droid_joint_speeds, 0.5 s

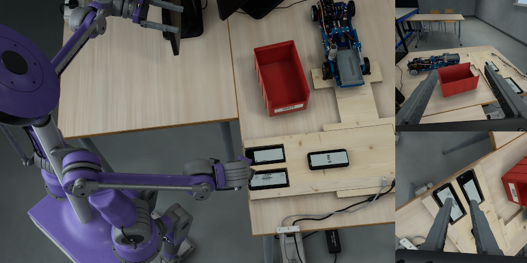R joints 40 -14 109 32 74 30, 302 -329 168, 40 21 -89, 88 19 44, 30. L joints 16 -2 89 79 73 91, 494 93 408, 50 -82 -27, -83 -54 11, 80. Torso joints 234. Camera -141 -775 1719, 25 38 -89, 65 -75 -13

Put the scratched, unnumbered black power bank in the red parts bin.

[-0.66, 0.17, 0.50, -1.21, -0.56, 0.13, 0.62, 0.00, 0.00, 0.00, 0.00, 0.00, 0.00, 0.00, 0.000]
